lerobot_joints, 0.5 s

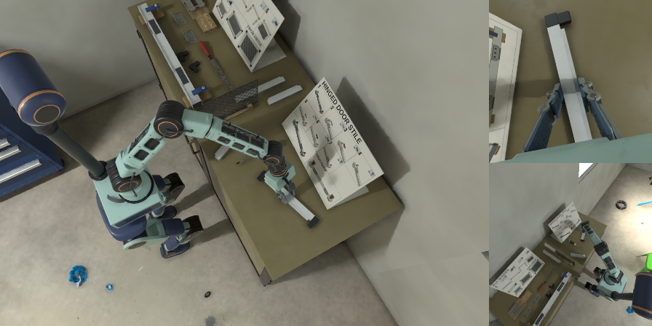R joints 3 37 -33 86 7 47 40, 555 -336 26, 11 -34 -93, -95 -30 0, 33. Torso joints 305. Base. Camera 234 -600 1355, 16 33 -93, 88 -47 -1
{"j1.pos": 3.4, "j2.pos": 37.0, "j3.pos": -33.5, "j4.pos": 85.6, "j5.pos": 6.8, "j6.pos": 46.5, "j7.pos": 40.1, "grip.pos": 24, "t1.pos": 304.7, "forward.pos": 0.0, "left.pos": 0.0, "turn_left.pos": 0.0}

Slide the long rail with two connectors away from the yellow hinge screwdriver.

{"j1.pos": 4.1, "j2.pos": 38.7, "j3.pos": -33.8, "j4.pos": 83.1, "j5.pos": 7.4, "j6.pos": 48.0, "j7.pos": 41.5, "grip.pos": 0, "t1.pos": 304.7, "forward.pos": 0.1, "left.pos": 0.0, "turn_left.pos": 0.0}
